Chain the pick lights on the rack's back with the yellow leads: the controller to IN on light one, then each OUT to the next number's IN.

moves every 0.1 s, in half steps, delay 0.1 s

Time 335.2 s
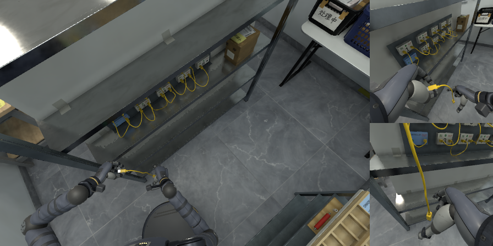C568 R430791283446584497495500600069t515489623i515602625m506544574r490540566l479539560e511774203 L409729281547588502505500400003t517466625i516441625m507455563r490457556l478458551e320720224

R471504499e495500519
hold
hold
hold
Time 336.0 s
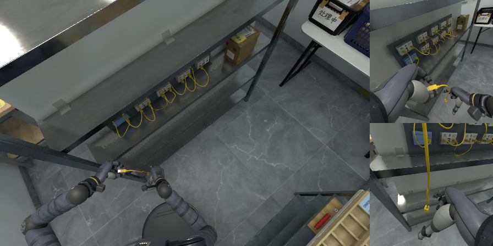C568 R426791283446584497495500600068t515490624i515602625m506544574r490540566l479539560e510774205 L409729281547588502505500400003t517466625i516441625m507455563r490457556l478458551e320720224

Rt500513500i500489500
Rt500511500i500493499
Rt500510500i500493499
Rt500513500i500489500
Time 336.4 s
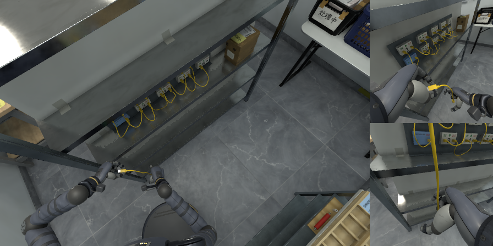C568 R426791283446584497495500600045t515506625i515589625m506544574r490540566l479539560e510774205 L409729281547588502505500400003t517466625i516441625m507455563r490457556l478458551e320720224

Rt500512500i500488500
Rt500510500i500488500
Rt500509500i500488500
Rt500508500i500488500
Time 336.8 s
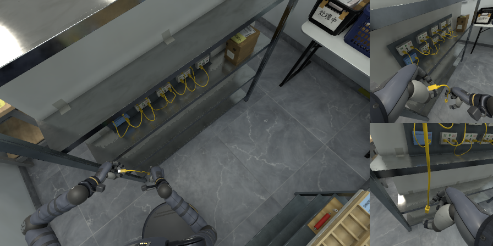C568 R426791283446584497495500600023t515520625i515573626m506544574r490540566l479539560e510774205 L409729281547588502505500400003t517466625i516441625m507455563r490457556l478458551e320720224

Rt500509500i500494500
Rt500503500i500495500
Rt500504500
Rt500504499i500493499r500500499
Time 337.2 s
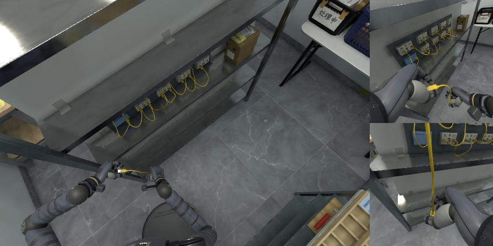C568 R426791283446584497495500600013t515527625i515566626m506544574r490540566l479539560e510774205 L409729281547588502505500400003t517466625i516441625m507455563r490457556l478458551e320720224

Rt500502500i500499500
Rt500501500
hold
hold
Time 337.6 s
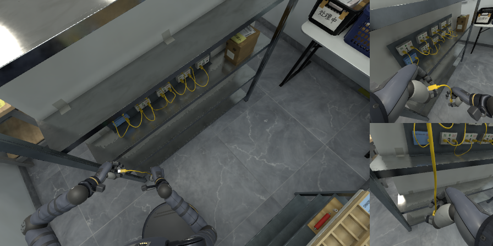C568 R426791283446584497495500600010t515529625i515564626m506544574r490540566l479539560e510774205 L409729281547588502505500400003t517466625i516441625m507455563r490457556l478458551e320720224

hold
hold
hold
hold
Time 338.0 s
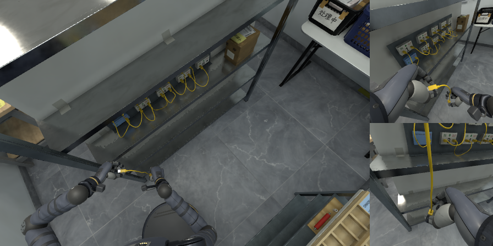C568 R426791283446584497495500600010t515529625i515564626m506544574r490540566l479539560e510774205 L409729281547588502505500400003t517466625i516441625m507455563r490457556l478458551e320720224

hold
hold
hold
R506500499
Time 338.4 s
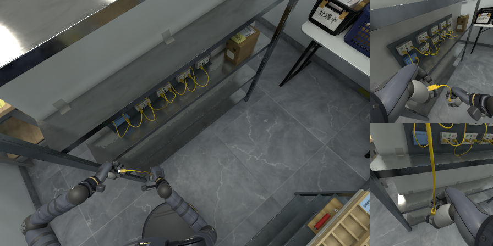C568 R426791283446584497495500600010t515529625i515564626m506544574r490540566l479539560e510774205 L409729281547588502505500400003t517466625i516441625m507455563r490457556l478458551e320720224

R510500500
R512500500
R512500500
R512498500
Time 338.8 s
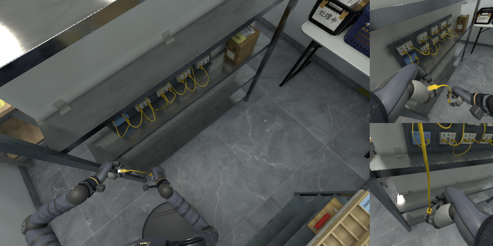C568 R428792283446584497495500600010t515529625i515564626m506544574r490540566l479539560e511774205 L409729281547588502505500400003t517466625i516441625m507455563r490457556l478458551e320720224

R510498500
R506498501
hold
hold
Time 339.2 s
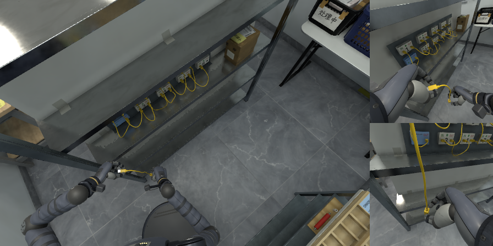C568 R430791283446584497495500600010t515529625i515564626m506544574r490540566l479539560e513773205 L409729281547588502505500400003t517466625i516441625m507455563r490457556l478458551e320720224

R500500500
hold
hold
hold
hold
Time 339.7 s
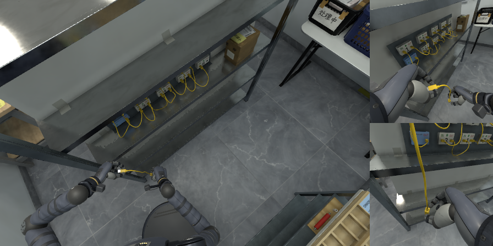C568 R430791283446584497495500600010t515529625i515564626m506544574r490540566l479539560e513773205 L409729281547588502505500400003t517466625i516441625m507455563r490457556l478458551e320720224

hold
hold
hold
hold
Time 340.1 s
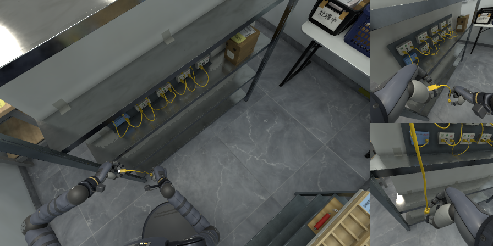C568 R430791283446584497495500600010t515529625i515564626m506544574r490540566l479539560e513773205 L409729281547588502505500400003t517466625i516441625m507455563r490457556l478458551e320720224

hold
Lt500487496
hold
hold
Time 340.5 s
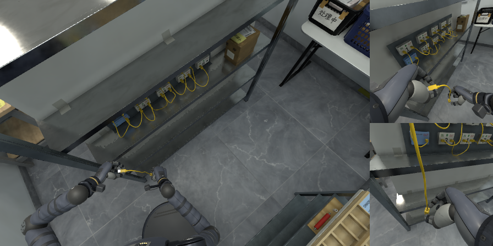C568 R430791283446584497495500600010t515529625i515564626m506544574r490540566l479539560e513773205 L409729281547588502505500400003t517466625i516441625m507455563r490457556l478458551e320720224

hold
hold
hold
hold
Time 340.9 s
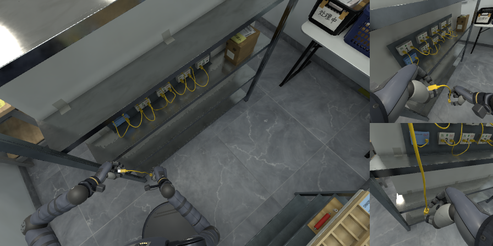C568 R430791283446584497495500600010t515529625i515564626m506544574r490540566l479539560e513773205 L409729281547588502505500400003t516466625i516441625m507455563r490457556l478458551e320720224

hold
hold
hold
hold
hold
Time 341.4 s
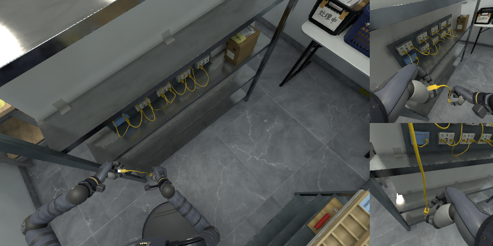C568 R430791283446584497495500600010t515529625i515564626m506544574r490540566l479539560e513773205 L409729281547588502505500400003t516466625i516441625m507455563r490457556l478458551e320720224

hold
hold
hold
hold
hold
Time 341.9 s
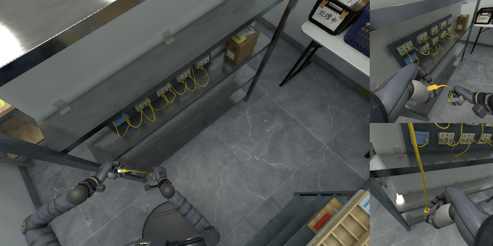C568 R430791283446584497495500600010t515529625i515564626m506544574r490540566l479539560e513773205 L409729281547588502505500400003t516466625i516441625m507455563r490457556l478458551e320720224

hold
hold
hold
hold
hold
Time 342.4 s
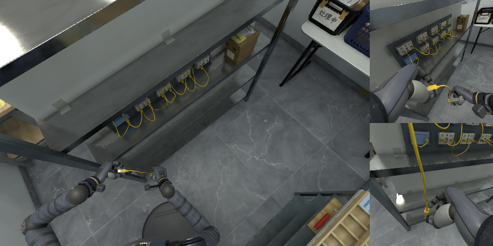C568 R430791283446584497495500600010t515529625i515564626m506544574r490540566l479539560e513773205 L409729281547588502505500400003t516466625i516441625m507455563r490457556l478458551e320720224

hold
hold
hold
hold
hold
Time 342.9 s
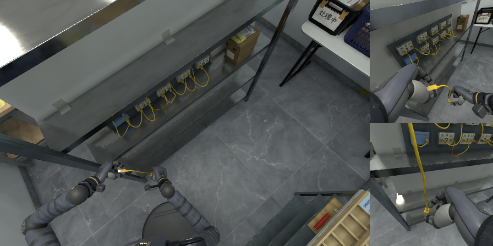C568 R430791283446584497495500600010t515529625i515564626m506544574r490540566l479539560e513773205 L409729281547588502505500400003t516466625i516441625m507455563r490457556l478458551e320720224

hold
R498504500500500502500
R496508501499500504500 Lt502486496
R496510501497500505500
R496508501499500504500
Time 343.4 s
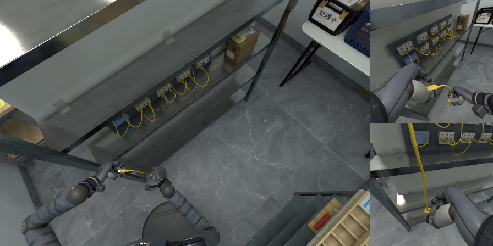C568 R430792283444583496495501600010t515529625i515564626m506544574r490540566l479539560e513773204 L409729281547588502505500400003t516465625i516441625m507455563r490457556l478458551e320720224

R496506501
hold
hold
hold
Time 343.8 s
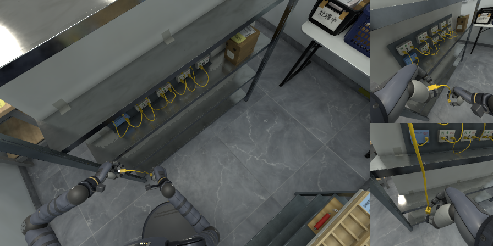C568 R429793283443582496495501600010t515529625i515564626m506544574r490540566l479539560e513773204 L409729281547588502505500400003t517465625i516441625m507455563r490457556l478458551e320720224

Rt500506500i500494500
hold
Ri501494500
Rt500502499i501497499
